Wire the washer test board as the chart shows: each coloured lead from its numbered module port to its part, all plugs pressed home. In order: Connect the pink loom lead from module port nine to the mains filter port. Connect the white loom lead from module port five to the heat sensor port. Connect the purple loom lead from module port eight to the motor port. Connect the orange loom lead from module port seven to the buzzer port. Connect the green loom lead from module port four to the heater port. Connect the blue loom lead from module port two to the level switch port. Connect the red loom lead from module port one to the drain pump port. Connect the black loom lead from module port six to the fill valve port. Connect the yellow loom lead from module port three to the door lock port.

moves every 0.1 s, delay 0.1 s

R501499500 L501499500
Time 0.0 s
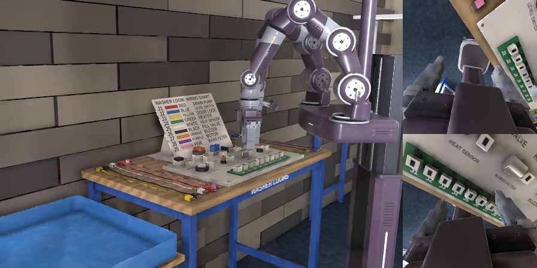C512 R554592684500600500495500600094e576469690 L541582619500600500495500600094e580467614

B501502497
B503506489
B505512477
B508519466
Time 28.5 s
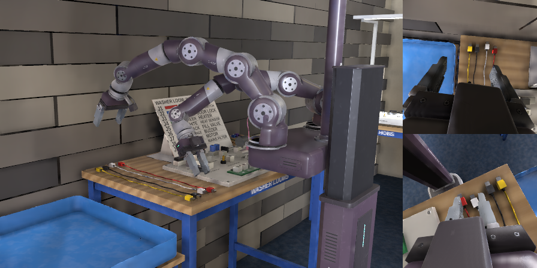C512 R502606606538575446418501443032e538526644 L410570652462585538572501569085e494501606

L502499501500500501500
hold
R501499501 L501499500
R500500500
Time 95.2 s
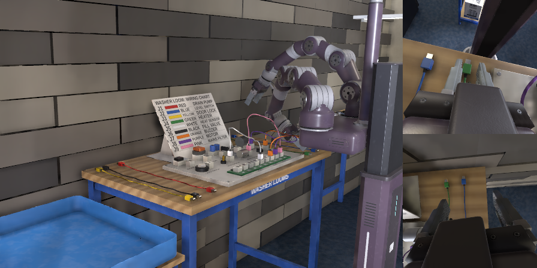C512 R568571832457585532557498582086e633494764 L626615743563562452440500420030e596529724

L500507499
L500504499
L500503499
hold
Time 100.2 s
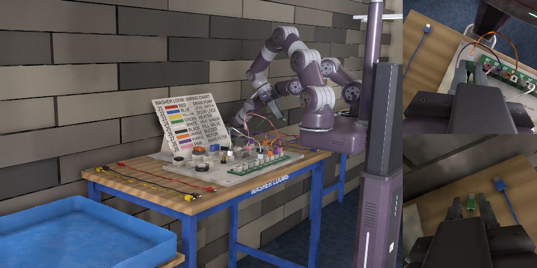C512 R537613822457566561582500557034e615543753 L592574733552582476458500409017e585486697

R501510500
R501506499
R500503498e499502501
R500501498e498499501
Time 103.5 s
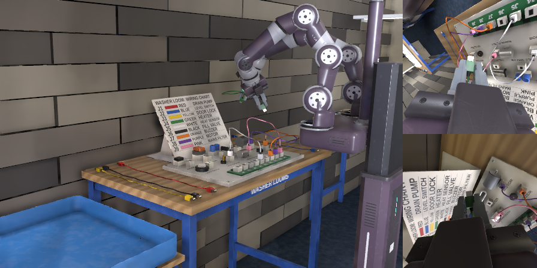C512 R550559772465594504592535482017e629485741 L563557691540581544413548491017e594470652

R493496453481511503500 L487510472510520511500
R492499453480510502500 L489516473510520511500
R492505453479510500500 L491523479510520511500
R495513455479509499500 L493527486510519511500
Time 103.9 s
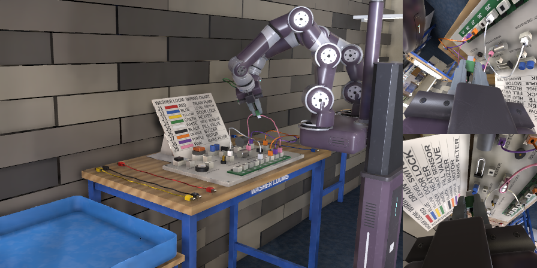C512 R546558752460590485585531457017e630484737 L556563679540580546408532524017e587472650

R497524464479508498500 L496532491510519511500
R498532475478508498500 L499534495510519512500
R498538485478509499500 L500534499510519512500
R499541492480508500500 L501534501509518511500
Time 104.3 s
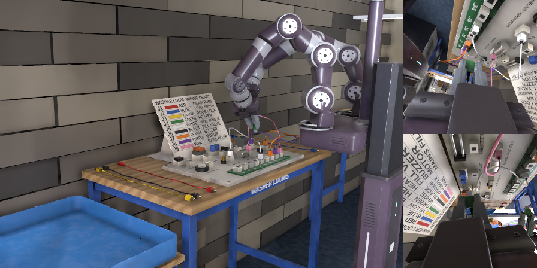C512 R544570738459583463579511440017e625489737 L554577676540578547416510554017e577478648

R501541498487504500500 L502534501506511507500
R502541500493501500500 L502534500
R502540500 L502531499
R502538500 L501526500499500500500
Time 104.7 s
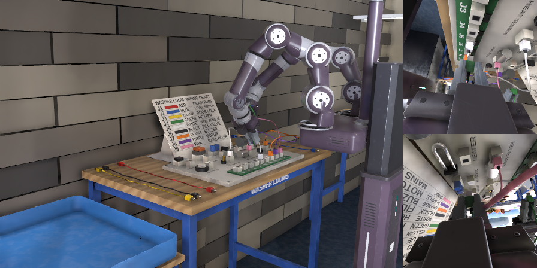C512 R543591737458576451576500435017e617503744 L555594676541578548424500565017e565489648

R502531501 L501521499
R501523502 L501516499
R501512501 L502509499500500501500
hold
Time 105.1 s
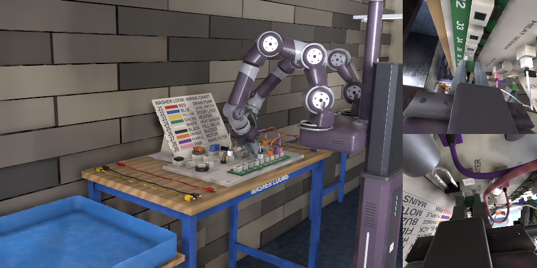C512 R543601738457576451576500435017e614510745 L554602676541578547424500565017e561494648

hold
hold
R502499500500499500500
hold
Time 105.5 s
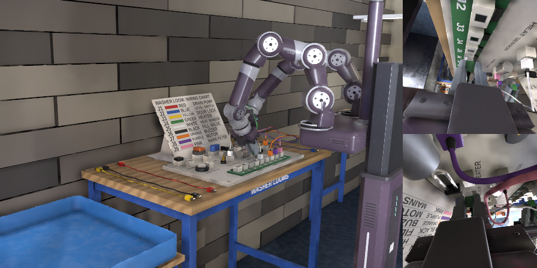C512 R543601738457576451576500435017e614510745 L555602676541578547424500565017e561494648

hold
R501499500
hold
R502501500 L501501500
R502506499 L502505500500499500500
R502510498 L502509499
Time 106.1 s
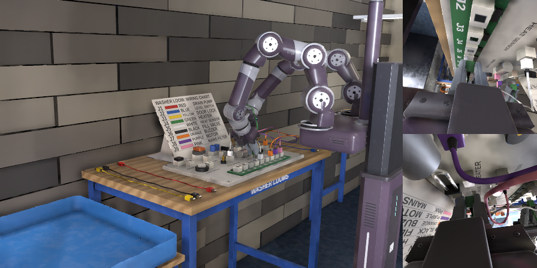C512 R544602738458576451576500435017e614510745 L555602676541578547424500565017e560494648

R502513498 L502511499
R501513499 L501512500
R501513500 L501512500
R501513500 L501511500
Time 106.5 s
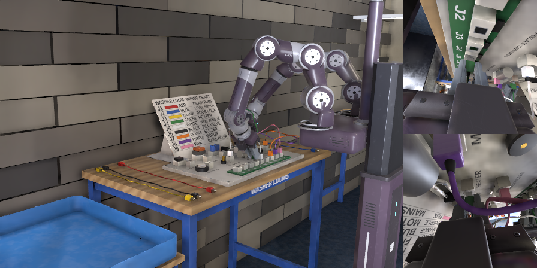C512 R544607737458576451576500435017e613514746 L555607676541578548424500565017e558498648

R501512500
hold
L500506500
hold
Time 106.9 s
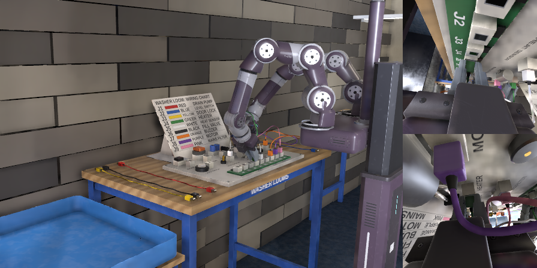C512 R544609737457575450576501435017e612516747 L555608675541577549424499565017e556500647

hold
hold
R501504499 L500502501
R501501499501500498514 L500500501498500501514
R501500499501500499509 L500499501499500501509
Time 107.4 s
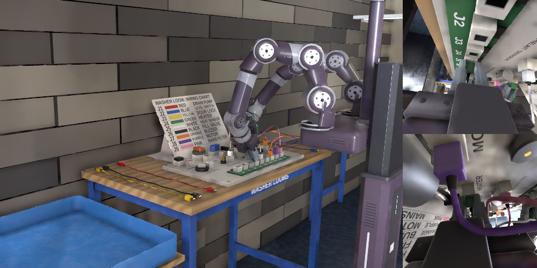C512 R544609737457575450576500435017e612516746 L555608675541577548424500565017e557499648

hold
hold
R503496501 L502496499
R505487505 L499484495
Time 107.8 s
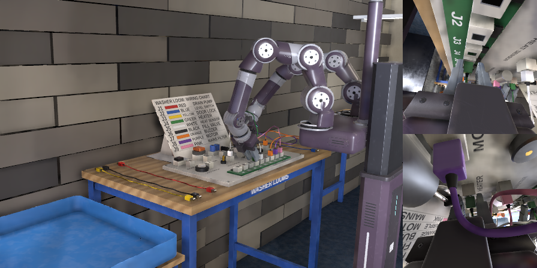C512 R544609737458576451576500435026e613515746 L555608676540578548424500565026e557499648

R508474510 L495470492
R508461510 L494456494
R506452507500500500506 L496446498500501500506
R502446503501501500500 L499439500
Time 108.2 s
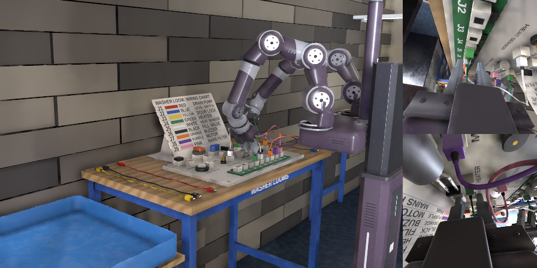C512 R546596740457576451576501435026e618504746 L552593673540578548424499564026e566487647

R499444502504500500500 L502435502499499499500
R500444501511495502500 L509437506492493498500
R502445504518490504500e510482490 L516443514486487497500e551465510
R506448511521487505500 L526459528483485496500
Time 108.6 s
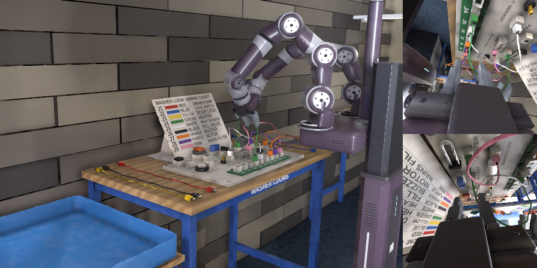C512 R546575741457579457577507437032e624493742 L553570674538581545421503561032e581475648

R510453520523488506500 L535477540482484496500
R515463534523487505500 L538492546482484497500
R520472546523486504500 L537501547483484497500
R522485552522485502500 L538504548484483497500
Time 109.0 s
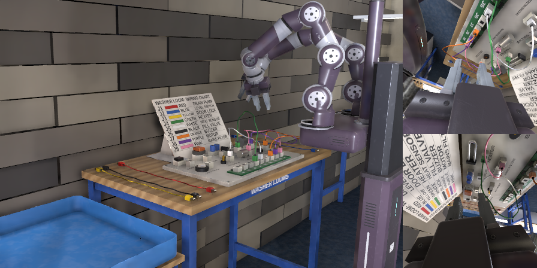C512 R551554753457588479586533462032e636482737 L568559692531591527408521534032e602467652

R522494555521485500500 L540504548484483497500
R521498556520484499500 L541505548483483497500
R521498556520483498500 L543505549483483497500
R523497556520483497500 L544506548483483497500
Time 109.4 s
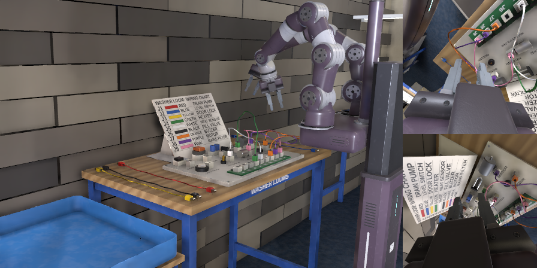C512 R561551776459591496591540495032e640481741 L586561712529595509404529503032e600468662

R525496556519483496500 L545507547484483497500
R526498556518483496500 L545509545484483497500
R525500556517484496540 L544511544483483497500
R525499554517484496540 L544515543483483496500
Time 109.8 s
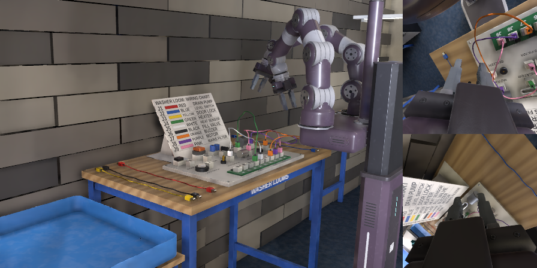C512 R572550800463592511590532529032e641483748 L605565732531594490408527471032e600475685

R524498553516483496540 L544519541483483496500
R521499552515483496513 L543527538483483497500
R517503551514483497500 L540535536483483497500
R509513548514482498500 L537541532483483497500
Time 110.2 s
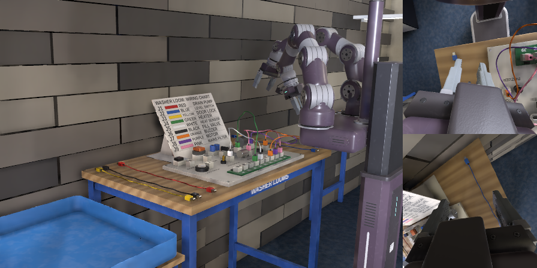C512 R581550821465591520582520553085e642485755 L621573748538589475418520446032e604487703

R500523544513482498500 L533544527483483497500
R491531531515482500500 L524547518483483497500
R484535517516484502500 L514547509485484497500
R484531507511491501500 L506541502491489498500
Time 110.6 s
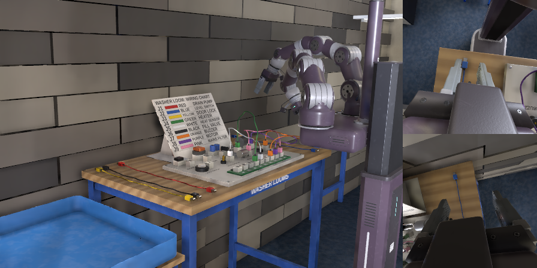C512 R581560839460588527564506577085e641494766 L635592760548579462434503425032e608513721

R486523503 L502533498
R492513501 L500519498
hold
Le499498504
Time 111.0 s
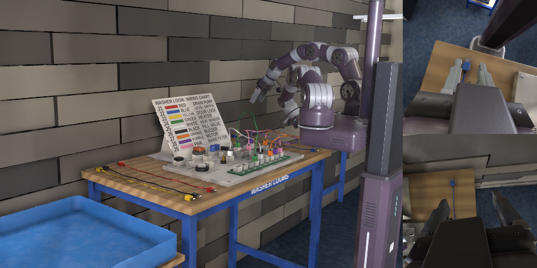C512 R576571842457585532558498582085e637501768 L636606761552575460442497419032e607526725

hold
R500499498
hold
hold
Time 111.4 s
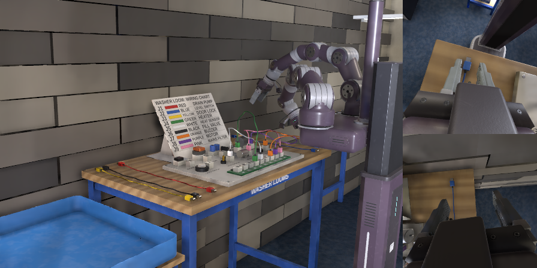C512 R576571842457584532558498582085e637501768 L636606761552575461442498419032e607525725

R500498498
L500499498
hold
L500499498
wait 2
L502506497498500495500
L504513495495501490500
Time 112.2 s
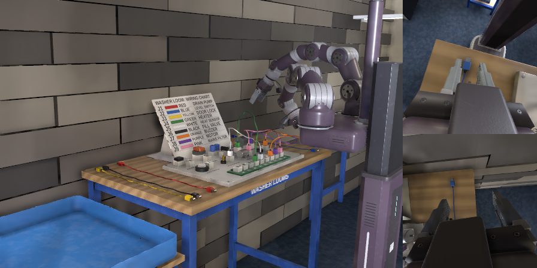C512 R576571842457584532558498582085e637501768 L636606761552575461442498419032e607525725

L505515495494501489500
L504513497495500489500
L503513498497499493500
R500498498 L502512498
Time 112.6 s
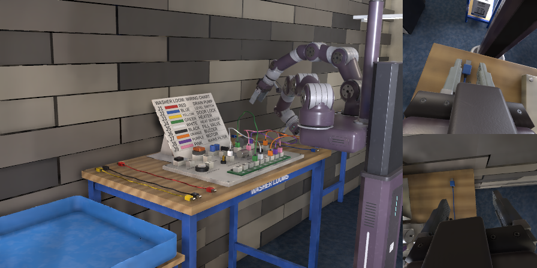C512 R576571842457584532558498582085e637501768 L638613760563562454441500419032e604542728

L501509498
L501505499
L500503500
L500502499
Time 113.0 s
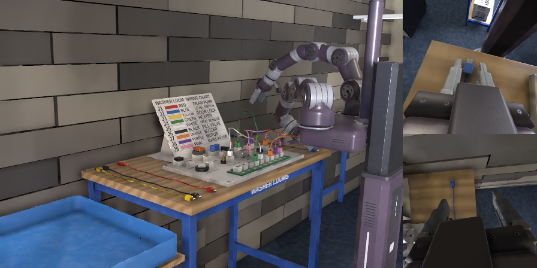C512 R576571842457584532558498582085e637501768 L639616759564561454441500419032e604545728

hold
hold
hold
L500499498500500500468
hold
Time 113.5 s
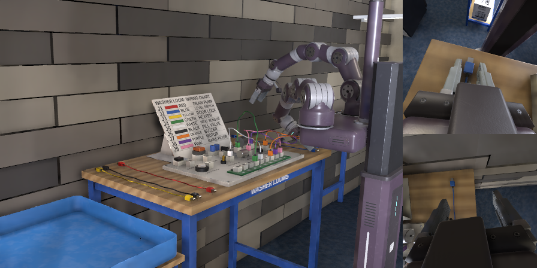C512 R576571842457584532558498582085e637501768 L638617760564561454441500419030e604546728

hold
hold
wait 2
R498501498500499500460 L498490499
R497504498500499500460 L495480500
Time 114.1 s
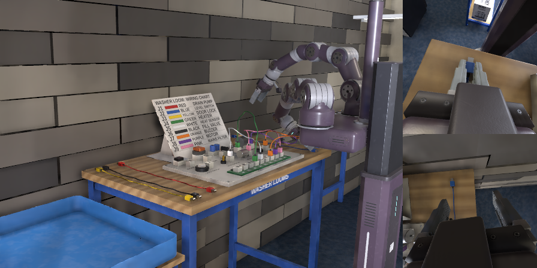C512 R576571842457584532558498582085e637501768 L638617760564561454441500419017e604546728

R495507499500500500460 L492468502501499502500
R494509500501501501500 L491459503502497503500
R492511501501502502460 L487456500502496504500
R490513501502504502482 L482457496502496504500
